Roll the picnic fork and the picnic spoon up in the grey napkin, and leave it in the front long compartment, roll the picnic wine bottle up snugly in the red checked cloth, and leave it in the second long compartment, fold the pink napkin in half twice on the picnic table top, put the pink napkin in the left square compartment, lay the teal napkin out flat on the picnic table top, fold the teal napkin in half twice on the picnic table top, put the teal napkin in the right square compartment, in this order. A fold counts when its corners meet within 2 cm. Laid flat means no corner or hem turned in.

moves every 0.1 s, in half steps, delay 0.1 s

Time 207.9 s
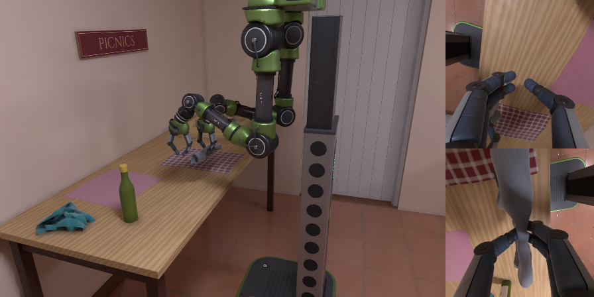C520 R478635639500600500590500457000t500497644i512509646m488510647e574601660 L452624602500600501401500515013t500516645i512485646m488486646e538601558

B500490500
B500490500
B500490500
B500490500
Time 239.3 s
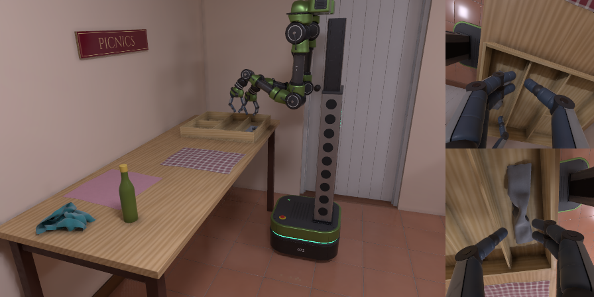C520 R545640829499600500590501457040t500471645i512528647m488528647e641601845 L520624788499600500401499514013t500516645i512485646m488486646e605601742

B506534500
B507540500
B508545500
B510550500
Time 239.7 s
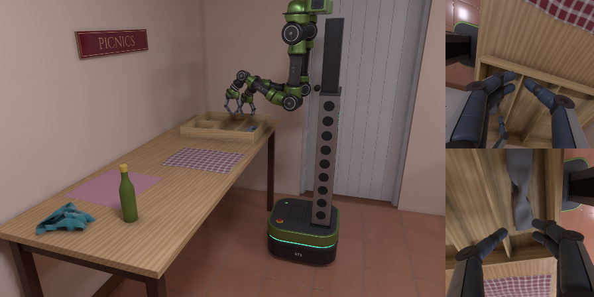C520 R537640815500600500590501457040t500471645i512528647m488528647e632601830 L512624774500600501401500514013t500516645i512485646m488486646e596601727

B511555500
B511559500
B511562500
B512565499
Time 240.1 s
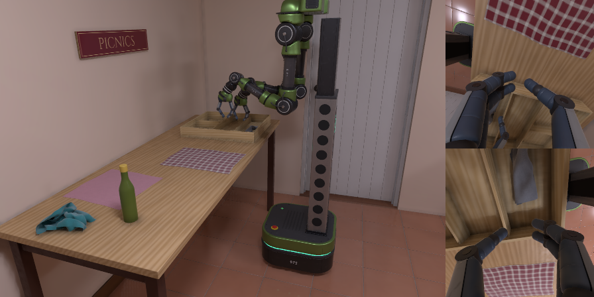C520 R524640793500600500590501457040t500471645i512528647m488528647e619601808 L499624752500600501401500514013t500516645i512485646m488486646e583601705

B512567499
B512567500
B512567500
B513567500
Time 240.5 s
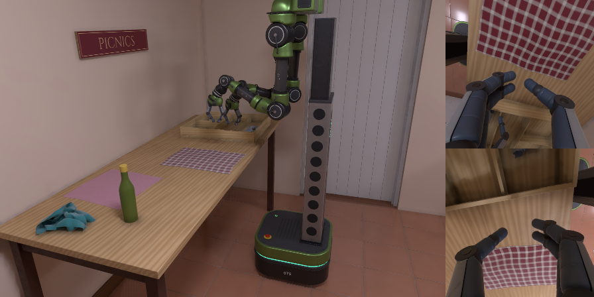C520 R509640767500600501590501457040t500471645i512528647m488528647e604601782 L484624726500600501401500514013t500516645i512485646m488486646e568601679

B513566500
B512564500
B511561500
B510558500
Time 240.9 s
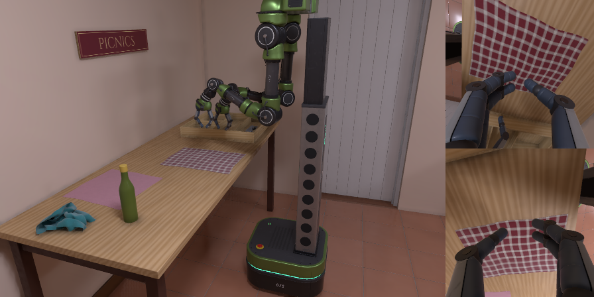C520 R494640742500600501590501457040t500471645i512528647m488528647e589601757 L469624701500600501401500514013t500516645i512485646m488486646e553601654

B510553500
B509549500
B508544500
B507538500
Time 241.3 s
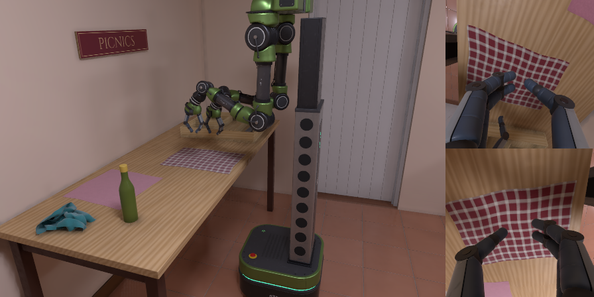C520 R482640722500600501590501457040t500471645i512528647m488528647e578601738 L457624681500600501401500514013t500516645i512485646m488486646e542601635

B506531500
B505525500
B503519500
B502511500
